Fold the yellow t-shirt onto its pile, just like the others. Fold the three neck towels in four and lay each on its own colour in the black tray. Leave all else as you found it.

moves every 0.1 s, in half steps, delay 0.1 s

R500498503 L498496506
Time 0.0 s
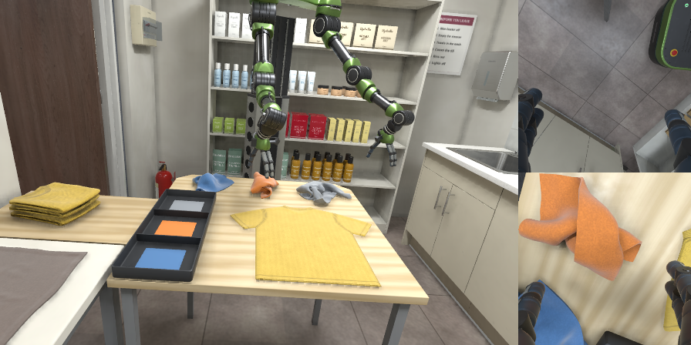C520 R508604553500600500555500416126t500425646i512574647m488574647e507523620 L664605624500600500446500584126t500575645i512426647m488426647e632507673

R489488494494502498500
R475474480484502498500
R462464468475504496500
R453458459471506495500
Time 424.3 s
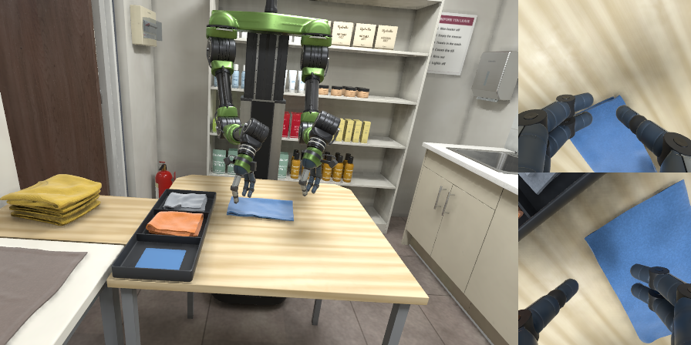C520 R494613501500600495548504587056t500463646i512536647m488536647e472573598 L552601497500600500439500421024t500521646i512480647m488480647e564572594

R526502522501544498500 L544480531500518500500
R523502523501544498500 L543480533500518500500
R524504521501544498500 L543480533501518498500
R523504520503544500500 L543480533501520498500
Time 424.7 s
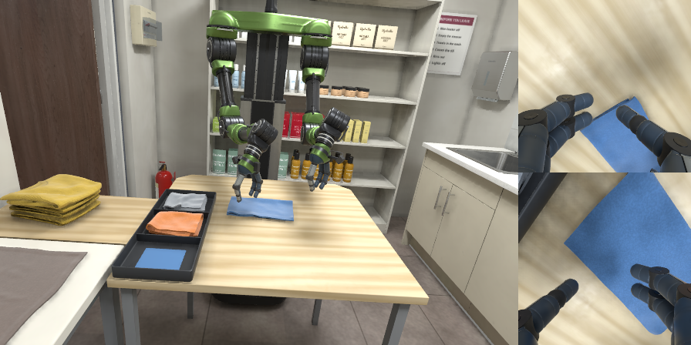C520 R498613504499600496568503573056t500463646i512536647m488536647e475572597 L559598502500600499431499428024t500521646i512480647m488480647e567573596

R523504520503544500500 L543480533500520500500
R523504520503544500500 L544478534500520500500
R521504521503544500500 L544480534500520500500
R523506523503544500500 L544480534500520500500
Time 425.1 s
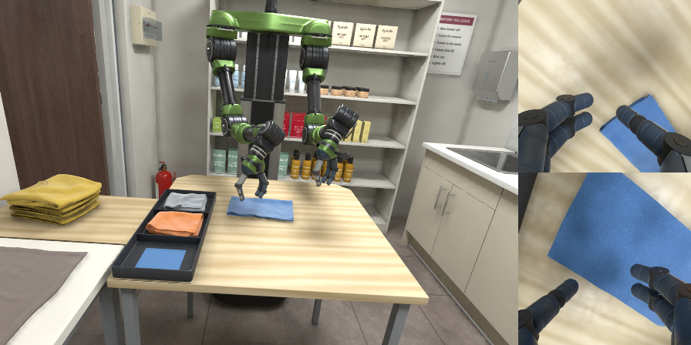C520 R502614507499600498583502555056t500463646i512536647m488536647e478570595 L566595507500600499424499436024t500521646i512480647m488480647e570574598

R524504521501544498500 L544480534501518498500
R525504520501544498500 L543480533500518500500
R521508519501542498500 L538484532503518500500
R519510517501540498500 L534488531502518501500
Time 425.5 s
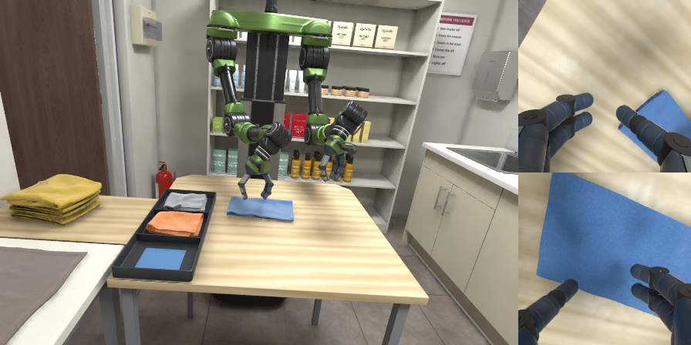C520 R505615510499600499594501534056t500463646i512536647m488536647e481567593 L573592512500600499417500444024t500521646i512480647m488480647e573574599

R517514518503538500500 L531490532500516500500
R517516518503538500500 L528492532500514500500
R516516515500536500500 L528494532501514498500
R516516515500534500500 L526494532501514498500
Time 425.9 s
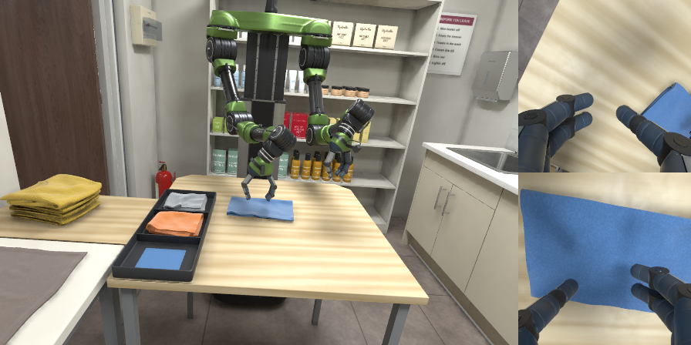C520 R509617513500600500599500513056t500463646i512536647m488536647e484565591 L578591516500600499413499451024t500521646i512480647m488480647e576575600

R511512511500526500500 L520496526
L511496516500506500500
hold
hold
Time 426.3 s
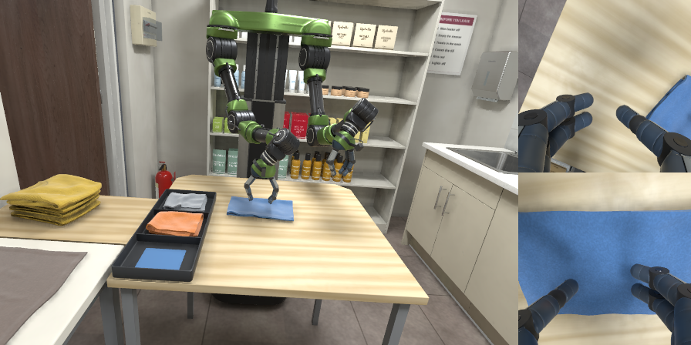C520 R511620514499600500600501498056t500463646i512536647m488536647e485563589 L582590520500600499410500457024t500521646i512480647m488480647e577575602

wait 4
L498498503
hold
hold
R498518503500502500500
R498536503500504500500
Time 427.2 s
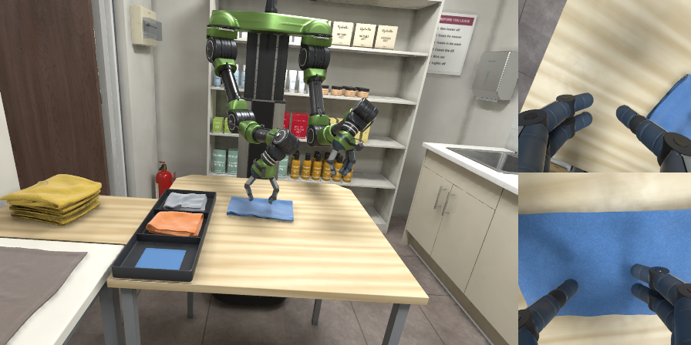C520 R511620514500600500600500497056t500463646i512536647m488536647e485563589 L582590520500600499410500457024t500521646i512480647m488480647e577575602

R496540502
R497534500498504499500
R497524500
R499520502498504499500
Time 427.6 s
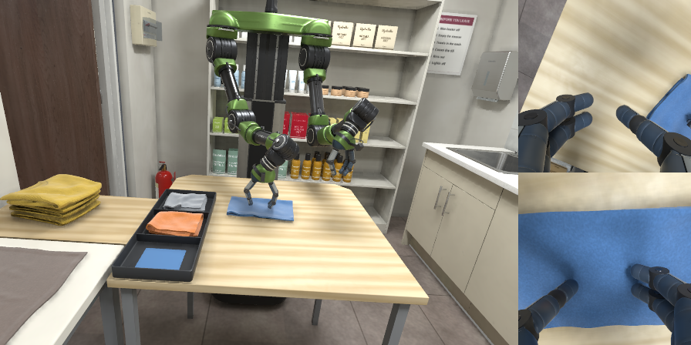C520 R511625514499600500600501495056t500463646i512536647m488536647e486563588 L582590520500600499410500457024t500521646i512480647m488480647e577575602

hold
hold
hold
L497498500
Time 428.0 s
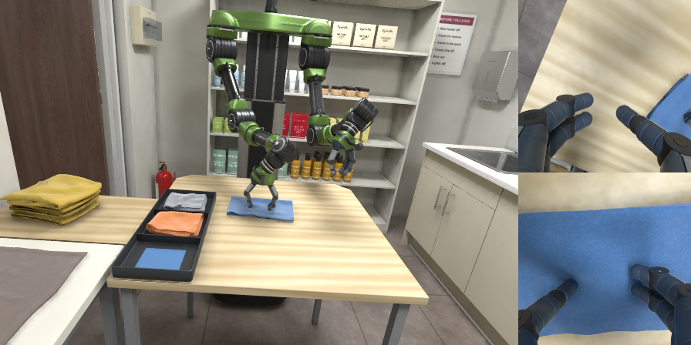C520 R511627514500600500600500494056t500463646i512535647m488536647e486562588 L582590521500600499410500457024t500521646i512480647m488480647e577575602

hold
Rt500501500i500501500
Rt500504500i500496500m500496500
Rt500505500i500495500m500495500
Rt500505500
Rt500505500i500495500m500495500
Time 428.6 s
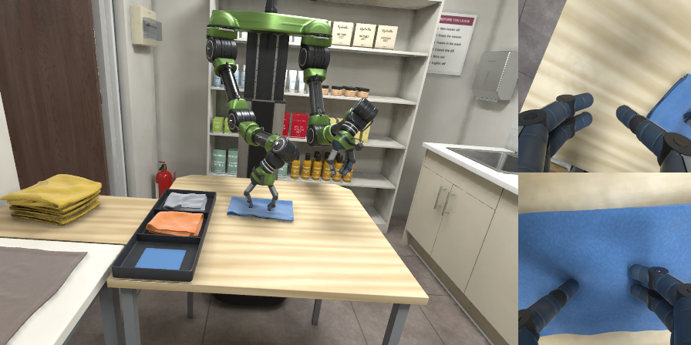C520 R511627514500600499600500494052t500464646i512534646m488534647e486562588 L582590520500600499410500457024t500521646i512480647m488480647e577575602

Rt500505500i500495500m500495500
Rt500505500i500495500m500495500
Rt500506500i500495500m500495500
Rt500506500i500495500m500495500
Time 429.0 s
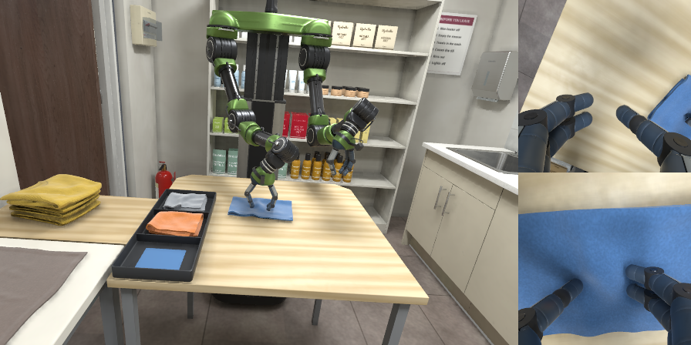C520 R511627514500600499600500493044t500468646i512530646m488530647e486562588 L582590520500600499410500457024t500521646i512480647m488480647e577575602

Rt500506500i500495500m500495500
Rt500506500i500495500m500495500
Rt500506500i500495500m500495500
Rt500506500i500495500m500495500
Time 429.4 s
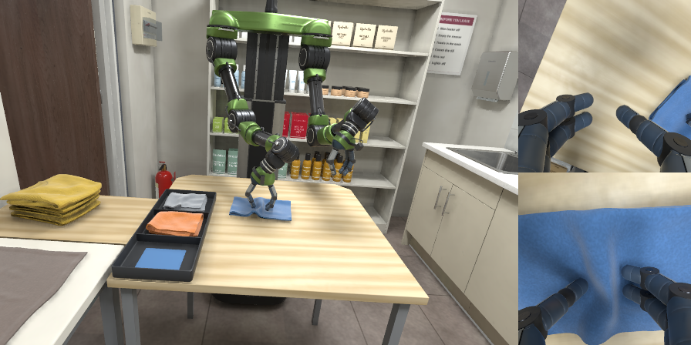C520 R511627514500600499600500493034t500474646i512526646m488526647e486562588 L582590520500600499410500457024t500521646i512480647m488480647e577575602

Rt500506500i500495500m500495500
R498506503t500506500i500495500m500495500
Rt500506499i500495500m500495500
Rt500506499i500495500m500495500
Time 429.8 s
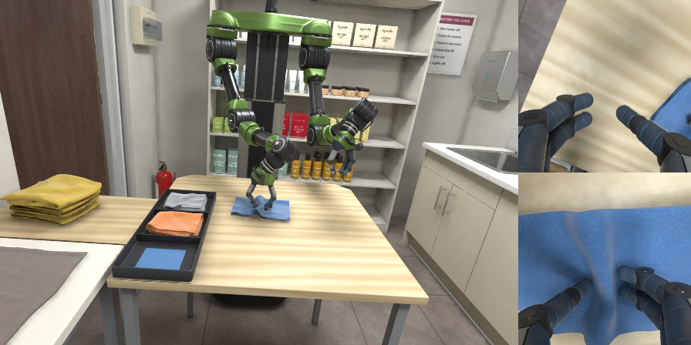C520 R511627514500600499600500493024t500480646i512521646m488521647e486562588 L582590520500600499410500457024t500521646i512480647m488480647e577575602

Rt500506500i500495500m500494500
Rt500506500i500495500m500494500
Rt500500499i500495500m500494500
Rt500500499i500495500m500494500
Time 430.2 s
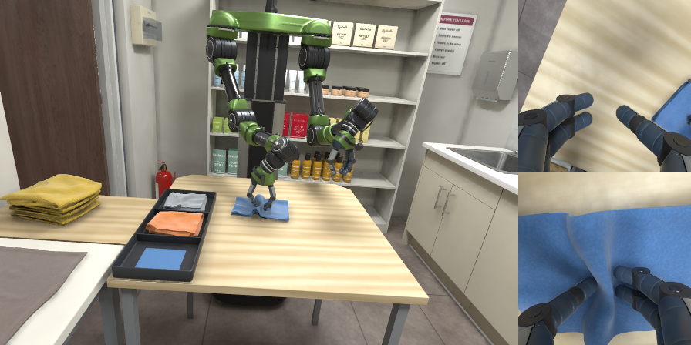C520 R511627514500600499600500493017t500484647i512518647m488518647e486562588 L582590521500600499410500457024t500521646i512480647m488480647e577575602

Ri500494500m500493499
Ri500494500m500493499
Ri500494500m500493500
Ri500494500m500494500
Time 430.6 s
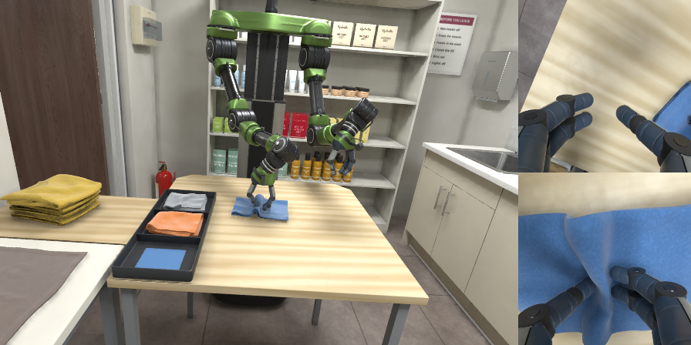C520 R512627514500600499600500493014t500482646i512514647m488513647e486562588 L582590520500600499410500457024t500521646i512480647m488480647e577575602

Ri500494499m500493499
Ri500493499m500498499
Ri500493499
Ri500498499m500497499
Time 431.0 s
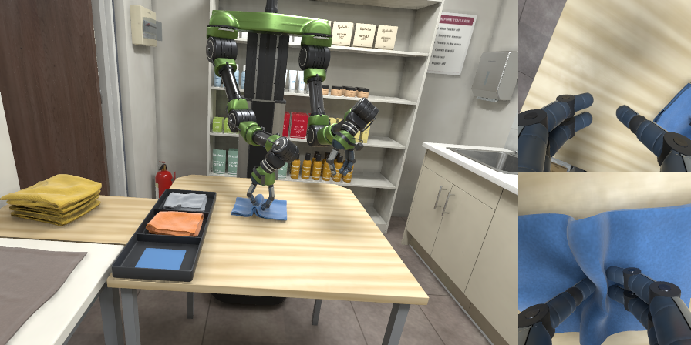C520 R511627514500600499600500493011t500482646i512510647m488510647e486562588 L582590520500600499410500457024t500521646i512480647m488480647e577575602

Rt500506498i500496498m500494498
Rt500510496i500493496m500491497
R494506505t500518492i500486494m500485494
Rt500525487i500481490m500480490
R496504505
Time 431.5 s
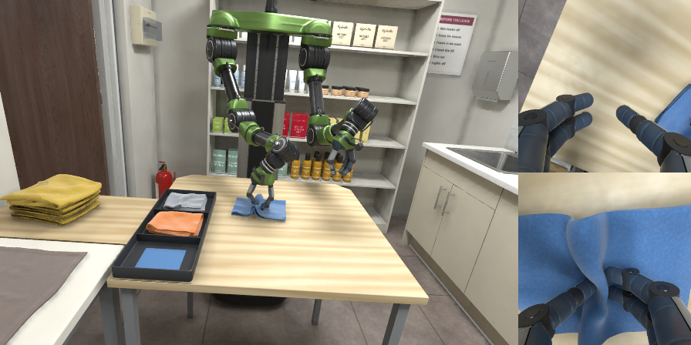C520 R511627514500600499600500493006t500484645i512507646m488507646e486562588 L582590520500600499410500457024t500521646i512480647m488480647e577575602

R496502505i500482491
Rt500523489
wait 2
R498486503502496501500
R499470504502494501500
R499458502500492500500
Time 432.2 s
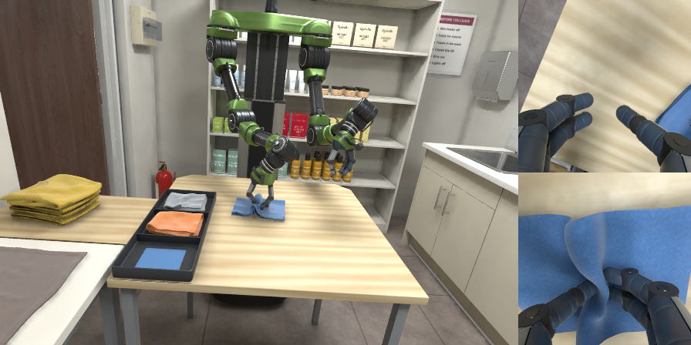C520 R511626514500600500600500494005t500485644i512507645m488507646e486562588 L582590520500600499410500457024t500521646i512480647m488480647e577575602

R500450500500490500500
R497442500499480502500
R493434502498472503500
R491430505495464504500
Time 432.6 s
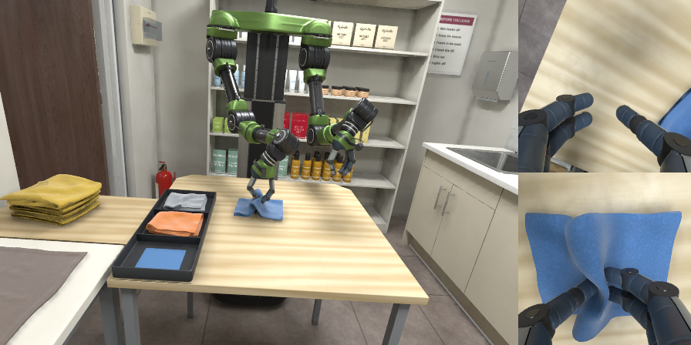C520 R511619514499600500600501501005t500485644i512507645m488506646e485563589 L582590520500600499410500457024t500521646i512480647m488480647e577575602

R491428505495460504500
R491432505495460504500
R492432504496458505500
R487436500496458505500
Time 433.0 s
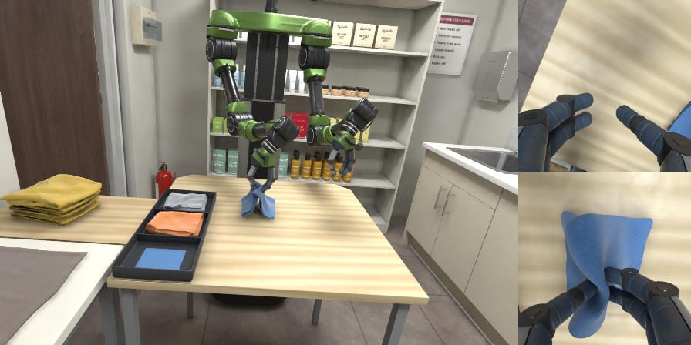C520 R510608514498600497598502522004t500485644i512507645m488506646e484566593 L582590520500600499410500457024t500521646i512480647m488480647e577575602

R482438497498458503500
R478440493498458503500
R478442493498456503500
R479444491498456503500
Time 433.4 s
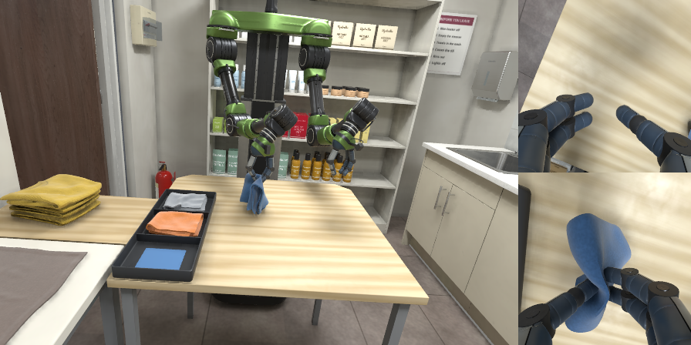C520 R508598513497600495590505543004t500485644i512507645m488506646e483568595 L582590520500600499410500457024t500521646i512480647m488480647e577575602

R480444493499456502500
R480442493500456503500
R480444493500458503500
R484458495498470503500
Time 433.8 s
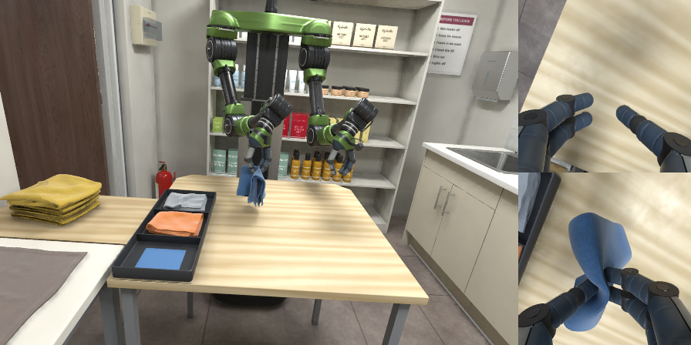C520 R505590512498600494577506563003t500486644i512507645m488505645e481569596 L582590520500600499410500457024t500521646i512480647m488480647e577575602

R488476499499482502500
R494490501
hold
hold
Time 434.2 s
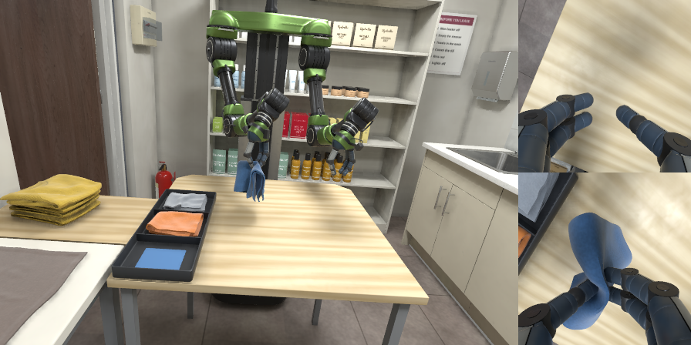C520 R503586511497600493570507571003t500486644i512507645m488505645e480569596 L582590520500600499410500457024t500521646i512480647m488480647e577575602

hold
hold
hold
hold
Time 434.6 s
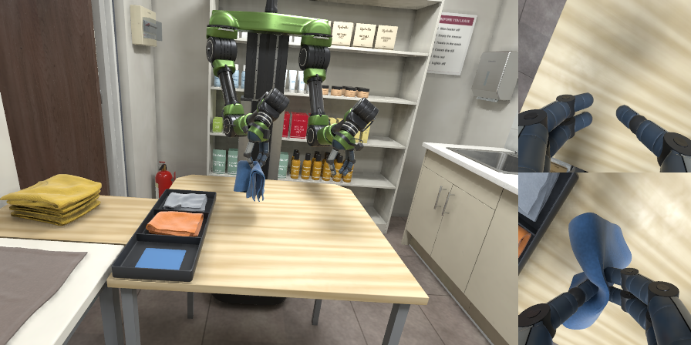C520 R503586511497600493570507571003t500486644i512507645m488505645e480569596 L582590520500600499410500457024t500521646i512480647m488480647e577575602

hold
hold
hold
hold
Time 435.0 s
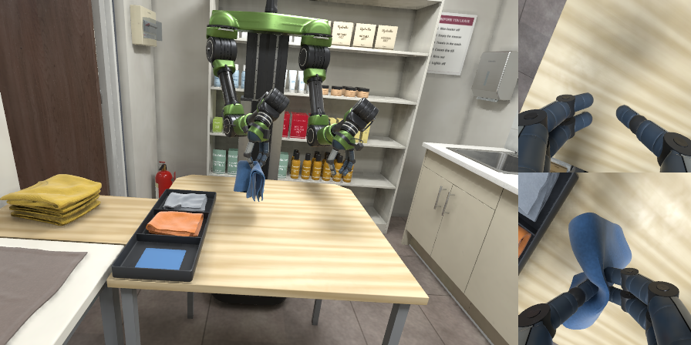C520 R503586511497600493570507571003t500486644i512507645m488505645e480569596 L582590520500600499410500457024t500521646i512480647m488480647e577575602

hold
hold
hold
hold
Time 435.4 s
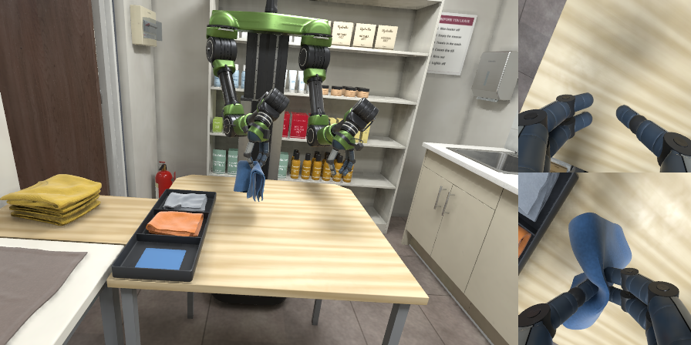C520 R503586511497600493570507571003t500486644i512507645m488505645e480569596 L582590520500600499410500457024t500521646i512480647m488480647e577575602

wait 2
R473498482497494500500
R451496462493488502500
R431494442490482503500
R424494431489480504500
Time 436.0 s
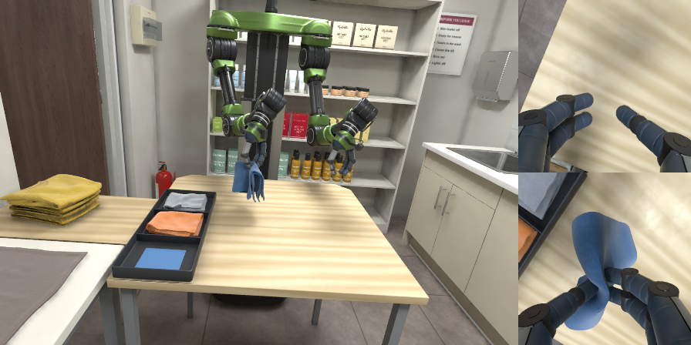C520 R500586508497600492568508573003t500486644i512507645m488505645e479569595 L582590520500600499410500457024t500521646i512480647m488480647e577575602

R422496427488478506500
R423498426488478506500
R424500429486478505500
R422498430486480505500
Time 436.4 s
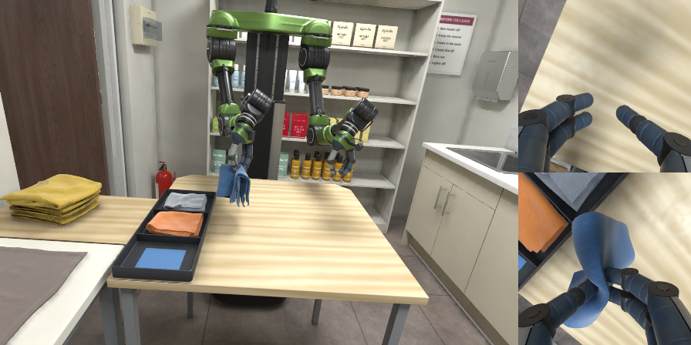C520 R488586496495599486559514580003t500486644i512507645m488505645e474569592 L582590520500600499410500457024t500521646i512480647m488480647e577575602

R420498431486480505500
R419494428486480505500
R419494428489480504500
R421496429489480504500
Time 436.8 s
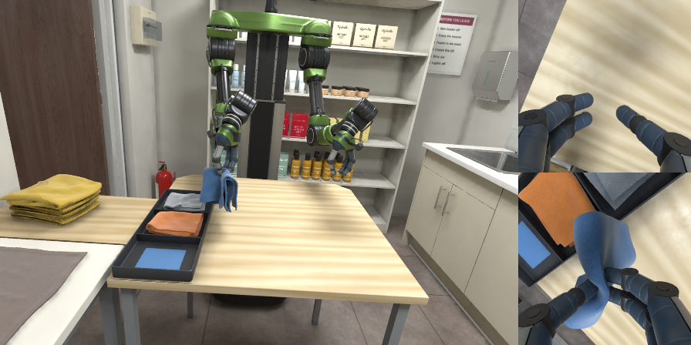C520 R476585484495598479550520584003t500486644i512507645m488505645e469568589 L582590520500600499410500457024t500521646i512480647m488480647e577575602

R424498429488480506500
R424500429486478505500
R424500429486478505500
R422498427486478505500
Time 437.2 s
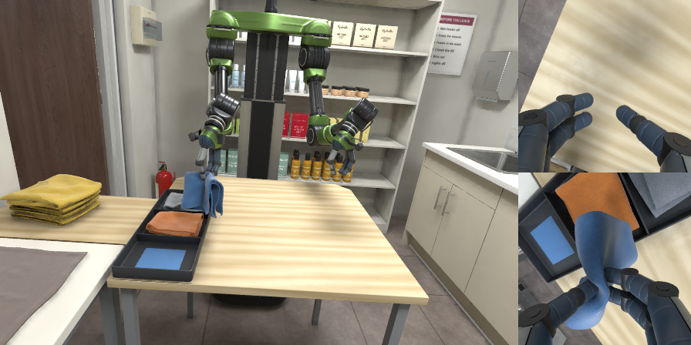C520 R464585473495596473539526588003t500486644i512506645m488505645e464566585 L582590520500600499410500457024t500521646i512480647m488480647e577575602

R422498427486480505500
R421498426486480505500
R421496426486480505500
R426496433489480504500
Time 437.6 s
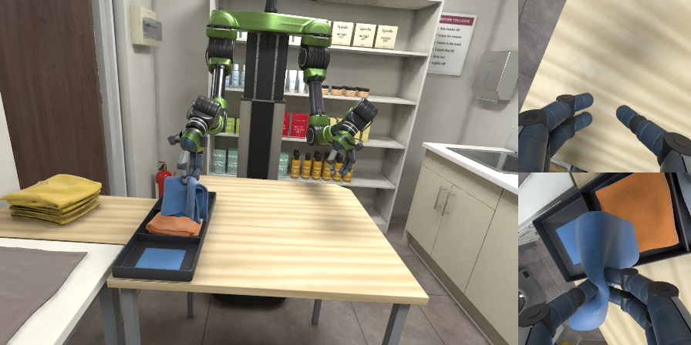C520 R452586460496594467529533590002t500486644i512506645m488505645e458562579 L582590520500600499410500457024t500521646i512480647m488480647e577575602

R447496451490486503500
R468496473
hold
hold
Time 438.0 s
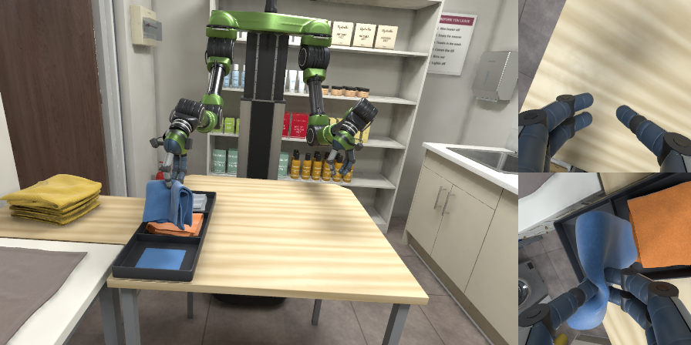C520 R444585452498593463522537590002t500486644i512506645m488505645e453557575 L581590520500600499410500457024t500521646i512480647m488480647e577575602

hold
hold
hold
B501500500
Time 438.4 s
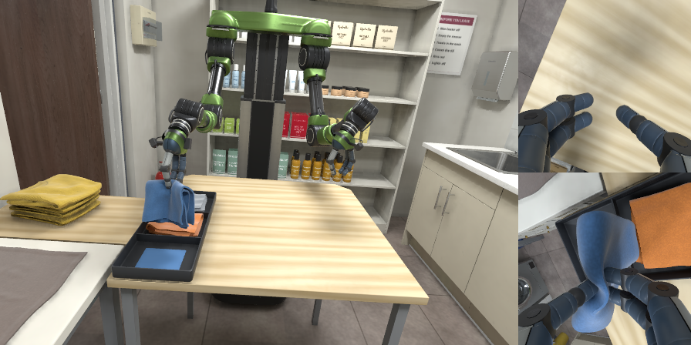C520 R444585452498593462522537590002t500486644i512506645m488505645e452557574 L582590520500600499410500457024t500521646i512480647m488480647e577575602

B506500500
B514500500
B523501500
R501504496 B532501500
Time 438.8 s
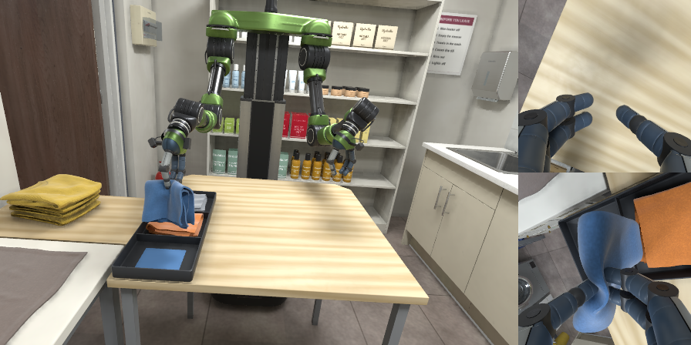C520 R444584449498592462522538590002t500486644i512506645m488505645e452557572 L582589517500600499410500457024t500521646i512480647m488480647e577575599

B539501500
B544500500
B548501500
B551501501
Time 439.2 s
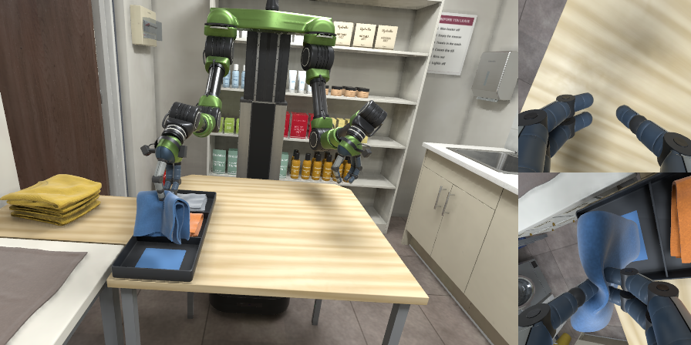C520 R445586431498593462522537590002t500486644i512506645m488505645e453557556 L582590499500600500410500457024t500521646i512480647m488480647e577575583

B552501501
B551501500
B549501500
B545501500
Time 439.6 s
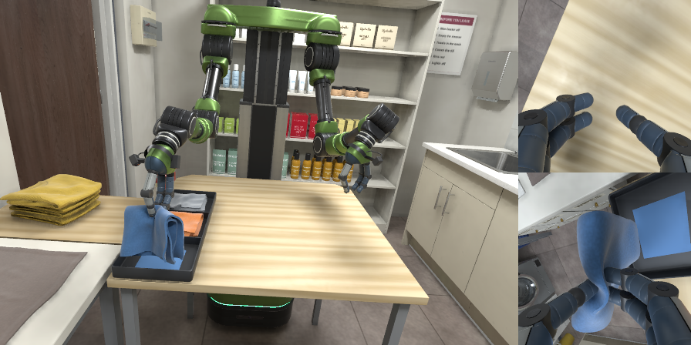C520 R446585410498593462522537590002t500486644i512506645m488505645e454557535 L583590478500600500410500457024t500521646i512480647m488480647e578575562

B540501500
B533501500
B525500500
B516500500
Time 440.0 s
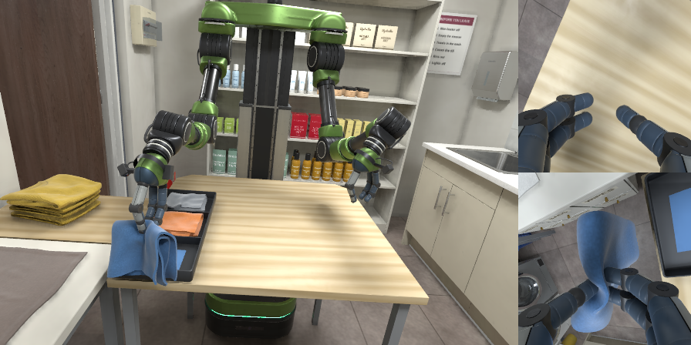C520 R446586393498593462522537590002t500486644i512506645m488505645e454558518 L583590462500600500410500457024t500521646i512480647m488480647e579575545

hold
hold
hold
hold
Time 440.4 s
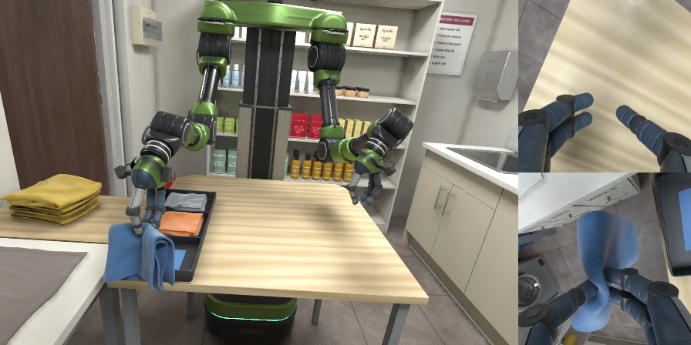C520 R446585391498593462522537590002t500486644i512506645m488505645e454558514 L583590460500600499410500457024t500521646i512480647m488480647e579575541

hold
hold
hold
hold
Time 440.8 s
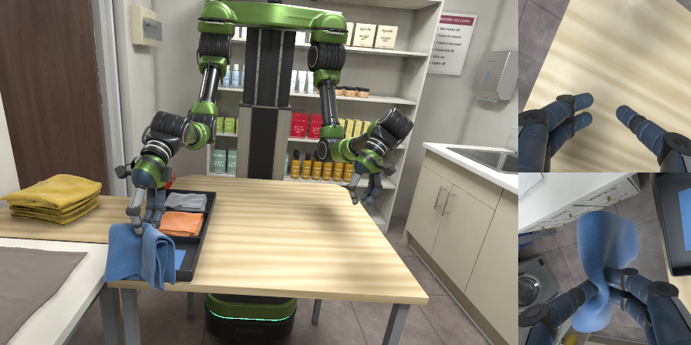C520 R446586391498593462522537590002t500486644i512506645m488505645e454557513 L583590459500600500410500457024t500521646i512480647m488480647e579575541

hold
hold
hold
hold
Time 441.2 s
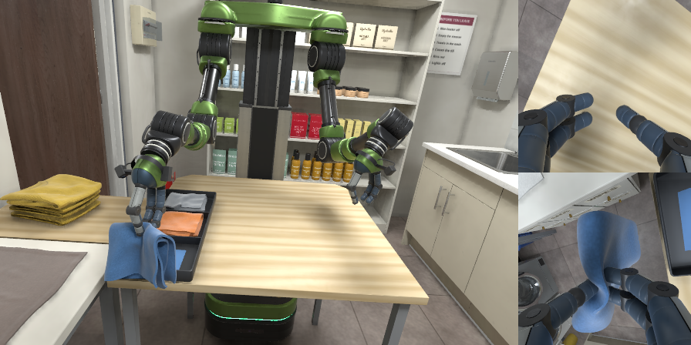C520 R446585391498593462522537590002t500486644i512506645m488505645e454557513 L583590460500600499410500457024t500521646i512480647m488480647e579575541

hold
hold
hold
hold
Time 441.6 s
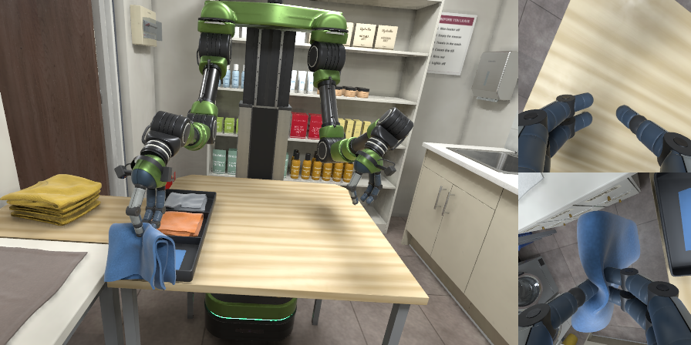C520 R446585391498593462522537590002t500486644i512506645m488505645e454557513 L583590459500600499410500457024t500521646i512480647m488480647e579575541

hold
hold
hold
R500502503
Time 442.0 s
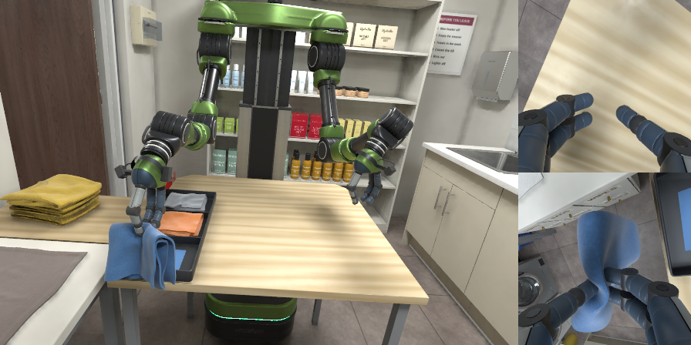C520 R446585391498593462522537590002t500486644i512506645m488505645e454557513 L583590459500600499410500457024t500521646i512480647m488480647e579575541

R498524506497498500500
R497552508493498502500
R495574509492498504500
R496580512490498503500
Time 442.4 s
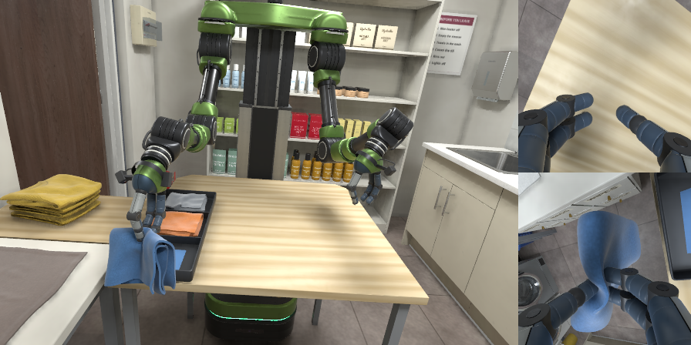C520 R446590391498592461521539590002t500486644i512506645m488505645e454558514 L583590459500600499410500457024t500521646i512480647m488480647e579575541

R496566528492498501500
R497542543492498501500
R498524559492498501500
R497514566
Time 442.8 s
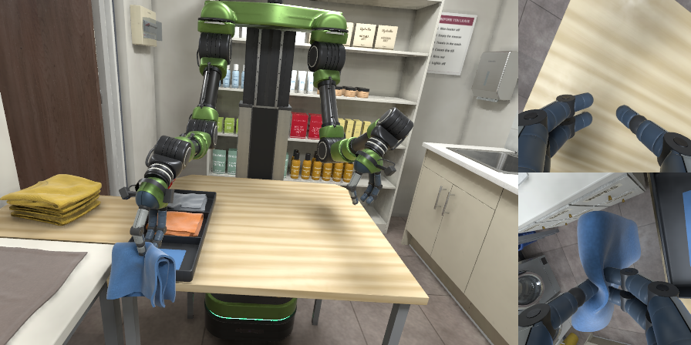C520 R445600395497590457520543588002t500486644i512506645m488505645e454564520 L583590459500600500410500457024t500521646i512480647m488480647e579575541

R496512570493500500500
R496512568493500500500
R495516562494500501500
R496518555493500502500
